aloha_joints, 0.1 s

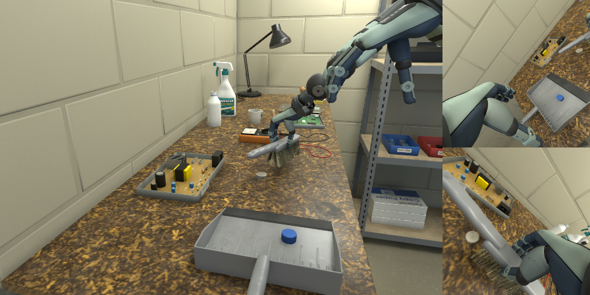R joints 128 -3 20 88 34 -5 21, 618 -152 87, 1 1 -100, 92 -40 1, 30, tips 11 15 104, 18 57 106, 3 57 105, -10 57 102. L joints 169 44 39 114 60 -18 -28, 470 261 312, 1 0 -100, -100 0 -1, 81, tips 13 10 103, 18 -89 104, 3 -89 105, -11 -90 102. Torso joints 729. Camera 555 720 394, 26 -90 -35, -96 -27 -2
[2.945, 0.763, 0.675, 1.992, 1.049, -0.314, -0.486, 1.00, 0.013, 0.010, 0.103, 0.018, -0.089, 0.104, 0.003, -0.089, 0.105, -0.011, -0.090, 0.102, 2.228, -0.052, 0.353, 1.529, 0.591, -0.083, 0.362, 0.37, 0.011, 0.015, 0.104, 0.018, 0.057, 0.106, 0.003, 0.057, 0.105, -0.010, 0.057, 0.102, 0.729]

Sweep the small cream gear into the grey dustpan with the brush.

[2.945, 0.763, 0.675, 1.993, 1.049, -0.314, -0.486, 1.00, 0.013, 0.010, 0.103, 0.018, -0.089, 0.104, 0.003, -0.089, 0.105, -0.011, -0.090, 0.102, 2.219, -0.003, 0.312, 1.501, 0.459, -0.067, 0.185, 0.18, 0.016, 0.056, 0.086, 0.017, 0.033, 0.096, 0.003, 0.047, 0.100, -0.010, 0.051, 0.101, 0.729]
